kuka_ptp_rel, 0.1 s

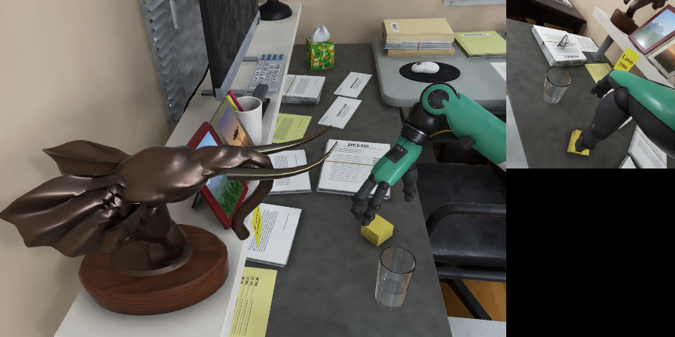R joints -56 -13 126 34 -97 -61, 156 337 170, 1 0 -100, -59 81 -1, 117, tips 22 -11 152, 30 127 155, 6 127 154. Camera -570 486 844, 77 18 -61, 16 -98 -8

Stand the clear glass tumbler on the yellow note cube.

PTP_REL {A1 -2.55, A2 -1.55, A3 1.45, A4 -1.16, A5 1.98, A6 2.86}
